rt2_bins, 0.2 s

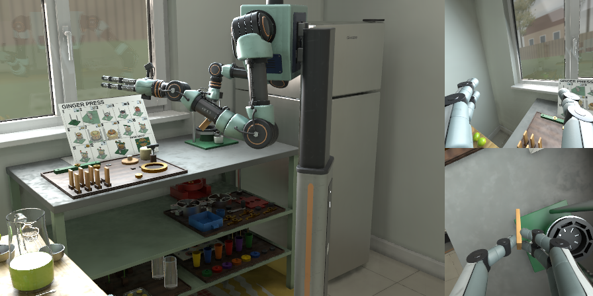R 479 -473 158, 14 15 -98, 62 -78 -3, 2, tips 0 -10 145, 12 10 146, -12 9 147. L 547 247 420, 100 -2 9, -1 -98 -18, 126, tips 0 75 145, 12 -74 147, -12 -74 147. Base. Camera -377 1787 650, 32 -91 -26, -94 -33 -1

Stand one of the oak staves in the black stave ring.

0 128 128 128 128 128 128 255 128 128 128 128 128 128 128 128 128 128 128 128 128 128 128 0 128 128 128 128 128 128 128 128 128 113 116 116
